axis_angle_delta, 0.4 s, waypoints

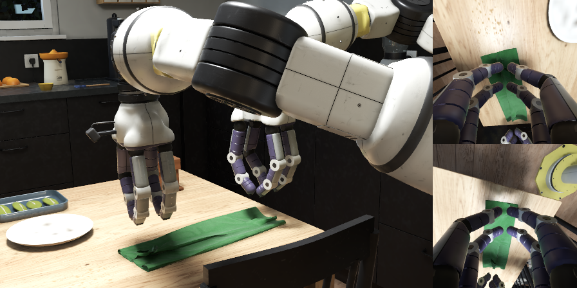R 709 25 850, -1 2 -100, -98 19 2, 9, tips 30 -18 234, 29 17 234, -29 17 234, -29 -17 234. L 838 310 850, -3 -2 -100, 82 -57 -1, 9, tips 30 18 234, 29 -17 234, -29 -16 234, -29 17 234. Camera 131 1174 1232, 51 -83 -21, -85 -52 -2

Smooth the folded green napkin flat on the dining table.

right position: 3.5 1.0 -3.7; rotation: -0.17 -0.08 -0.98 8.4; gripper: 1.2; thumb: 0.0 -0.1 0.0; index: 0.0 0.2 0.1; middle: 0.0 0.2 0.1; ring: 0.0 -0.2 0.1
left position: 1.4 -1.7 -2.9; rotation: 0.10 -0.09 0.99 14.4; gripper: 1.2; thumb: 0.0 0.1 0.0; index: 0.0 -0.2 0.1; middle: 0.0 -0.2 0.1; ring: 0.0 0.3 0.1
